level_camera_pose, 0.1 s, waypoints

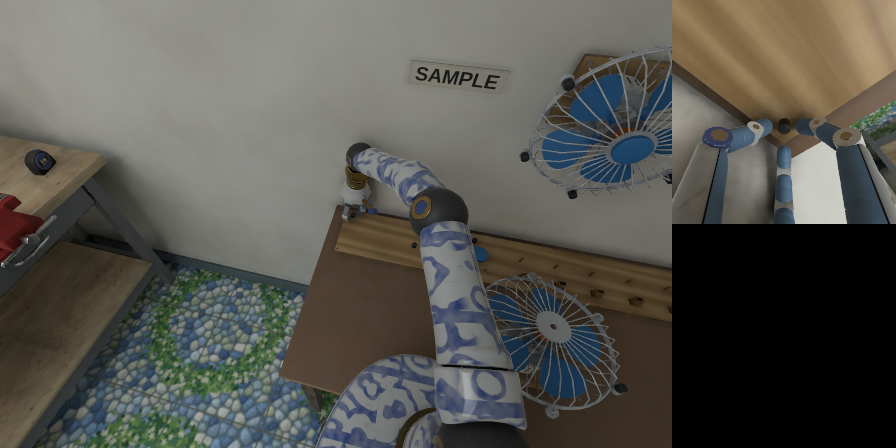R 53 759 662, -4 99 13, -100 -4 -3, 32, tips 0 -24 147, 21 12 147, -21 12 146. Base. Camera 1547, 0 78 62, 100 0 0
R513690415496599513400496497032t500500500i500500500m500500500 B500500500

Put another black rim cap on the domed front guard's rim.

R513691415497599514400497497032t500501500m500500501
